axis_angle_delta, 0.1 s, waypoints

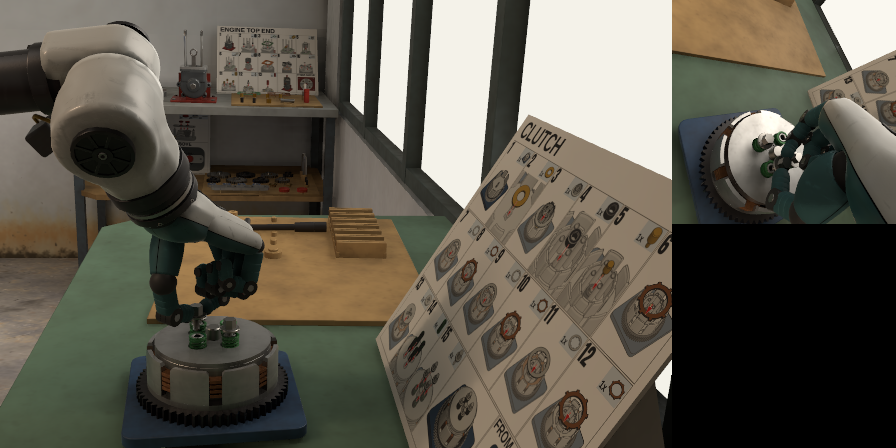R 445 -612 891, 0 1 -100, 88 47 1, 4, tips 18 32 106, 19 59 109, 7 43 67, -10 41 60, -22 40 54. Base. Camera 248 -1247 1175, 44 85 -28, 89 -45 4

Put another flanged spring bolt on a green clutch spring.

position: 0.2 0.0 -0.4; rotation: 1.00 0.07 -0.01 2.1; gripper: 0.0; thumb: 0.1 0.1 -0.1; index: 0.1 -0.5 -0.4; middle: 0.0 0.0 0.1; ring: 0.0 0.0 0.0; little: 0.1 0.0 0.0
base: 0.0 0.0 0.0
